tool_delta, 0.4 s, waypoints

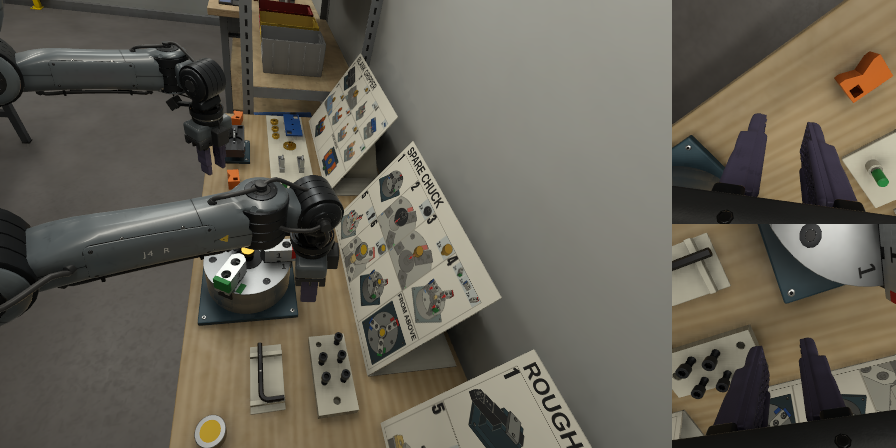R 31 543 367, 5 100 0, -5 0 100, 27. L -220 531 688, 0 100 0, 57 0 82, 30. Base. Camera 663, 11 70 70, 99 -15 0

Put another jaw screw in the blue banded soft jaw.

R437443549499499485500 L500500500 B500500500
